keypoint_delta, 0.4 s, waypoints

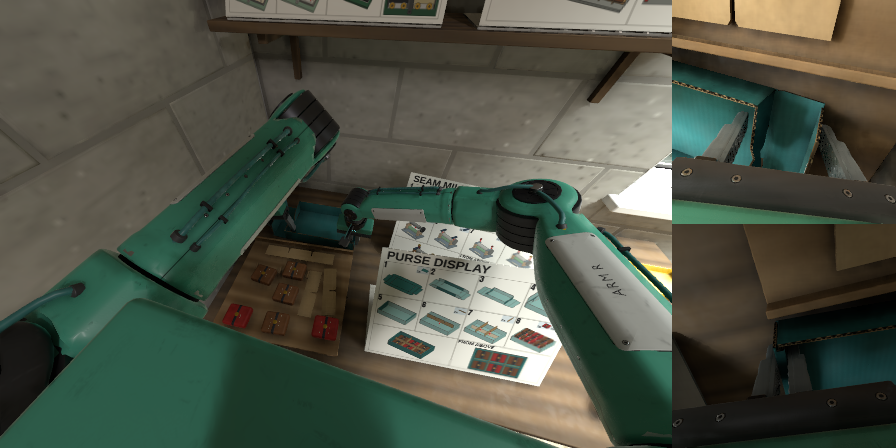R 64 639 480, 3 99 14, -97 0 23, 9. L -200 644 549, 27 96 4, -94 26 23, 75. Base. Head 17 49. Camera 1528, 0 75 66, 100 0 0

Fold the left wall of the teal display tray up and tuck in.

R500502500491500501508500497 L513502498474498505486513503 B500500500 E501500
